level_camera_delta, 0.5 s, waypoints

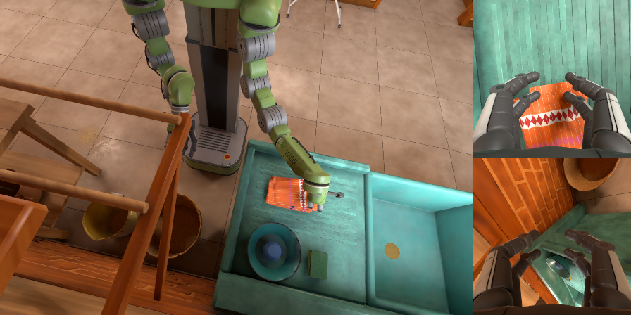R -154 739 331, -2 74 -67, 45 61 66, 39, tips 19 -28 146, 18 28 146, -18 28 147, -18 -28 147. L 393 904 223, 39 92 1, -30 14 -95, 40, tips 18 28 147, 18 -28 147, -18 -28 147, -18 28 147. Camera 938, 5 91 40, 100 -6 0

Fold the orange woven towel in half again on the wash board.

R500500500500500500499t500501500i500500500m500499500r500500500 L500471505500500500499t500500500i500500500m500500500r500500500
